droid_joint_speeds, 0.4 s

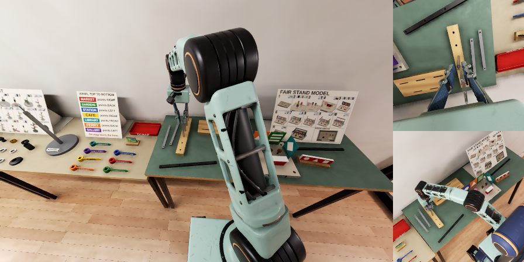R joints -34 33 -11 80 6 68 23, 529 250 161, 0 -1 -100, 0 100 -1, 21. Torso joints 280. Base. Camera 1 140 618, 70 4 -72, 6 -100 0

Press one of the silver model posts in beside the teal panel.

[0.00, 0.00, 0.00, 0.00, 0.00, 0.00, 0.00, 0.99, 0.000, 0.000, 0.000, 0.000]
